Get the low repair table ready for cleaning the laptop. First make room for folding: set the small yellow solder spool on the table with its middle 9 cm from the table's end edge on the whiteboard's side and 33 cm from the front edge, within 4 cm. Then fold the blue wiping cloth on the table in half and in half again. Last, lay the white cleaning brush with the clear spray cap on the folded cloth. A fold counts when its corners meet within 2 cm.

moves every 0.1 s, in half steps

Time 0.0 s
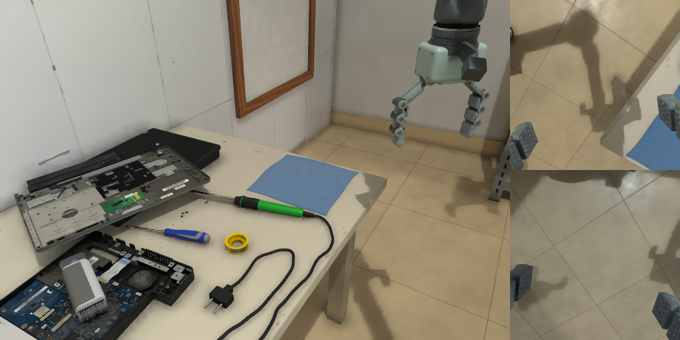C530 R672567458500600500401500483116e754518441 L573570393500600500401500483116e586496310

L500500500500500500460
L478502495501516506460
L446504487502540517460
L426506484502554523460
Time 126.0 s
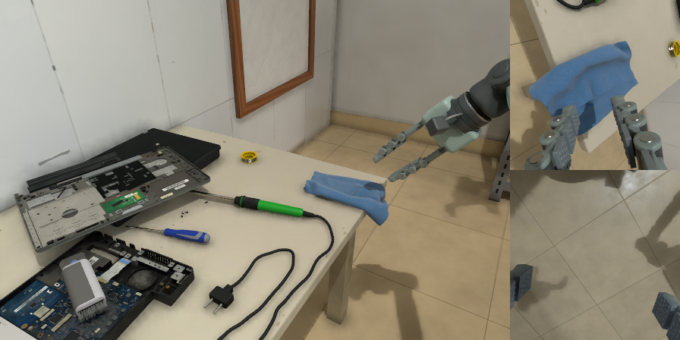C530 R672567458500600500401500483116e754518441 L562591411446578532443438554043e585567310

L456488523463506475540
L456486523465506477540
L458486523465506477529
L456486519466506478500e479322573
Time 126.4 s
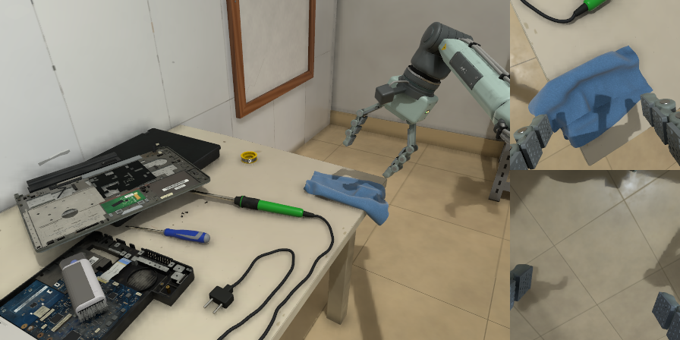C530 R672567458500600500401500483116e754518441 L553589416464593510436468570099e574539325

L455484518468506479500e502334584
L458488520468506476500e517372606
L461488523469504478500
L478492518483504486500
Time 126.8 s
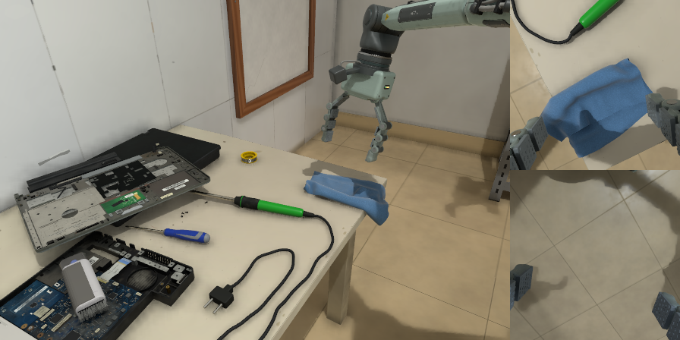C530 R672567458500600500401500483116e754518441 L543585420480597486436498577100e577509348

L494498508495502496500
hold
hold
hold
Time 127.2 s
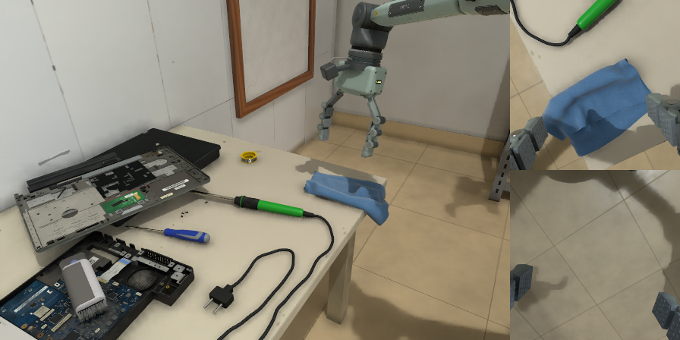C530 R672567458500600500401500483116e755518441 L542585421482597484437501577100e578508351

hold
hold
L500502497
hold
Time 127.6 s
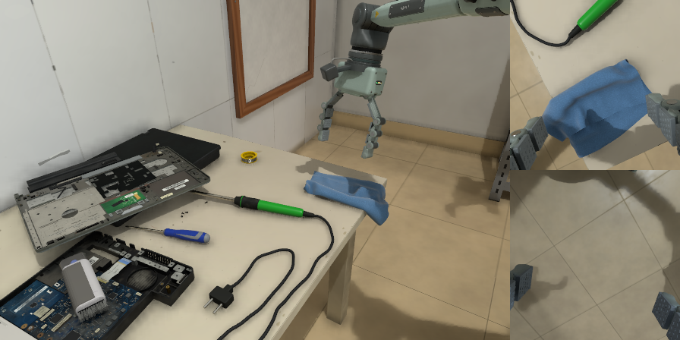C530 R672567458500600500401500483116e754518441 L542585421481597484436500577100e578508351

hold
hold
L499514504504496495460
L499528507510490490460
L499534507512488489460
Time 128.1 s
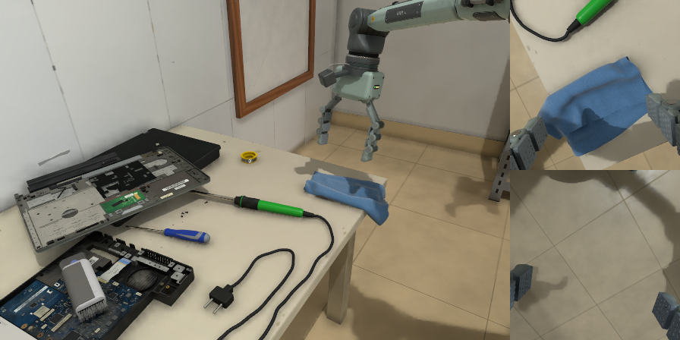C530 R672567458500600500401500483116e754518441 L542588421485598487434500575100e577510350

L499532507512488489500
L499532507512490489460
L499534507512490489460
L501532508512490492460
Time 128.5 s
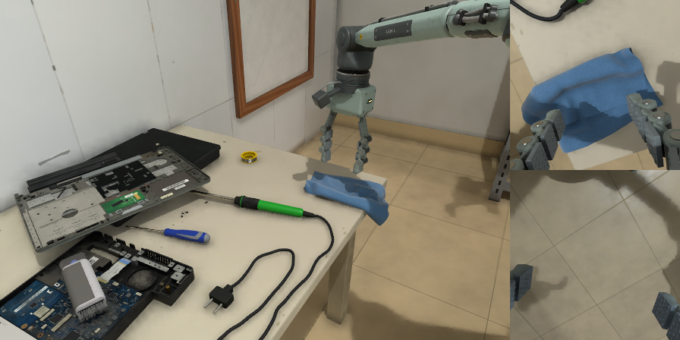C530 R672567458500600500401500483116e754518441 L542595423495600494428500569061e576514350

L499534507509490492464
L499538504508494493500
L500540503505496497500
L500542500
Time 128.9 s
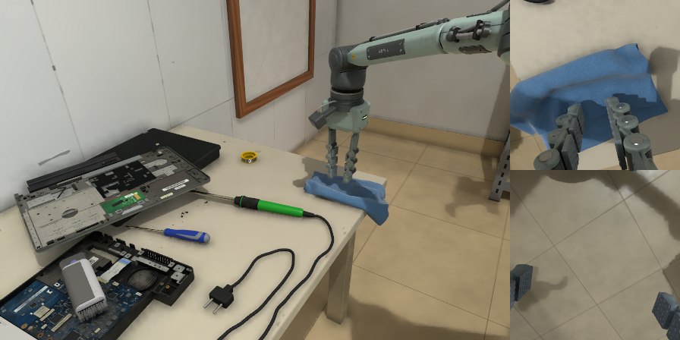C530 R672567458500600500401500483116e755518441 L542604424500600500424500565025e575517350

L500538500
L500524500
hold
L500500500
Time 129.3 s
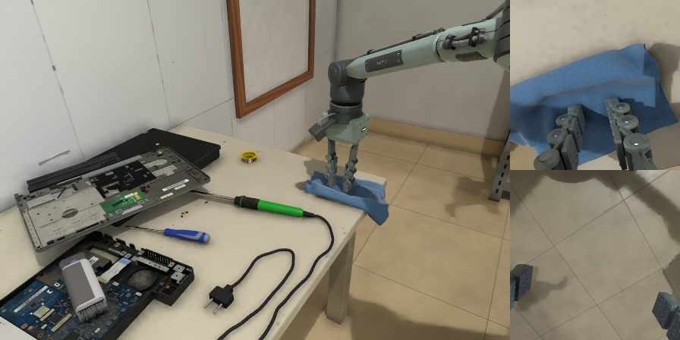C530 R672567458500600500401500483116e754518441 L542609424500600500424500565025e575518351

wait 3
L500502500
L497506500
L485506506
L472508513
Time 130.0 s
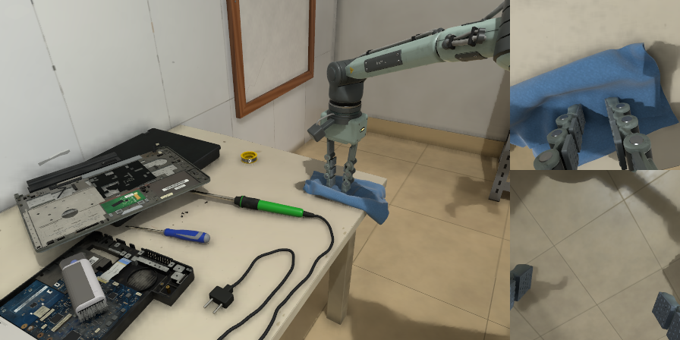C530 R672567458500600500401500483116e754518441 L542609424500600500424500565025e576518353

L466508516
L465506515
L463506514
L465508515500500500500
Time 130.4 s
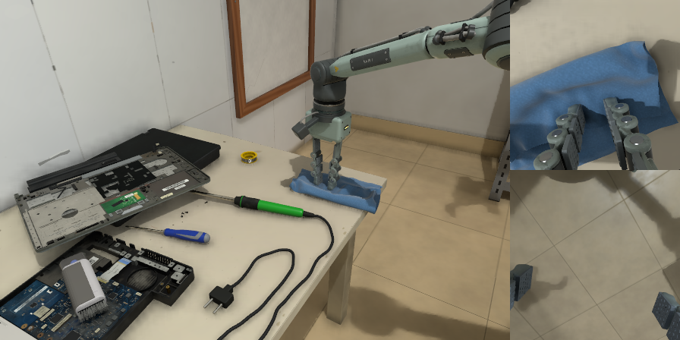C530 R672567458500600500401500483116e754518441 L534609428500600500424500565025e577520361

L466508516
L472506519500502500500
L480506509500500503500
L489504501
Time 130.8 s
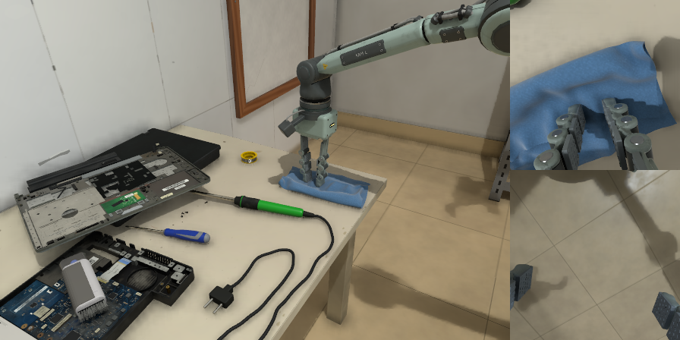C530 R672567458500600500401500483116e754518441 L528609431501600500424501565024e583518374

L495504496
hold
L500498500500500500500
L504482498
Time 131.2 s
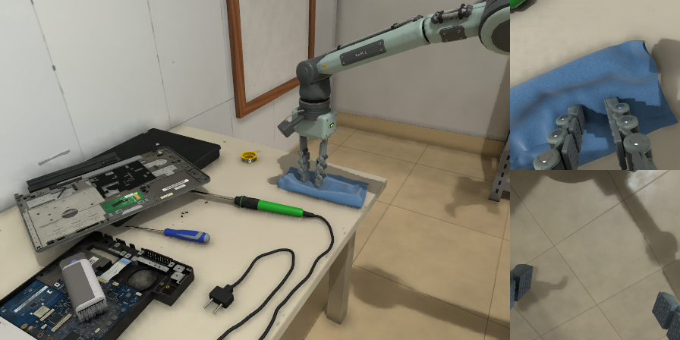C530 R672567458500600500401500483116e755518441 L528609431500600500424500565025e583517374

L507464495499502502500
L508452493499504504500
L509452492496508505540
L509452492492516509540
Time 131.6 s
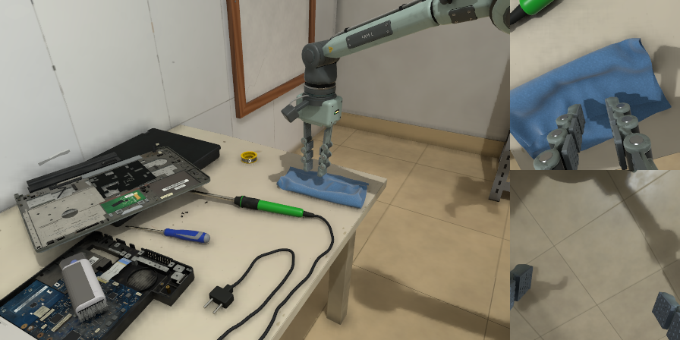C530 R672567458500600500401500483116e754518441 L529601430498600499425499566025e582510369

L509454495490522512540
L509456495489528517540e517450495
L509460492486532520540
L509458492485534521540
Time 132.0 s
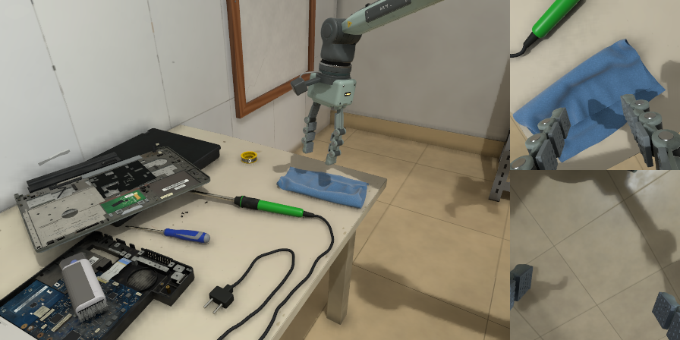C530 R672567458500600500401500483116e754518441 L531590428484598493442497581063e586499367

L508458493484534520540
L509458495484534520539
L509462495486530520500
L505476497493518512500
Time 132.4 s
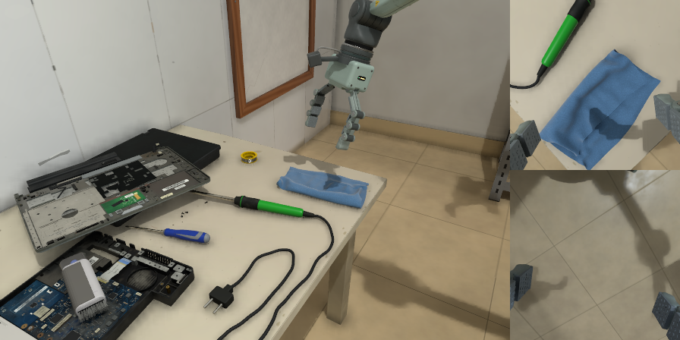C530 R672567458500600500401500483116e754518441 L533581427466593488464499593116e590489365

hold
hold
L500500500498500499500
hold
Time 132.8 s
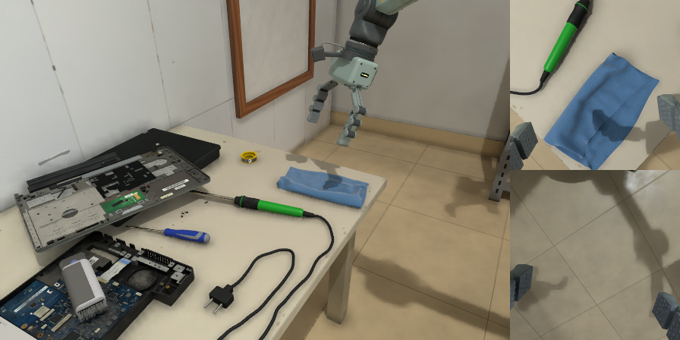C530 R672567458500600500401500483116e754518441 L533580426464593488467500594116e591488365

hold
hold
hold
L500500503
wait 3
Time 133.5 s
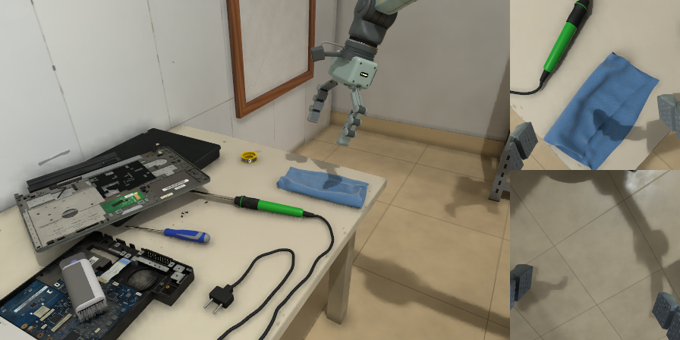C530 R672567458500600500401500483116e754518441 L533580427465593488467500594116e591488365

L506516502499520492460
L512530502497540485460e480518474
L511538499498546483460e475524470
L513536500499546482460e473530470
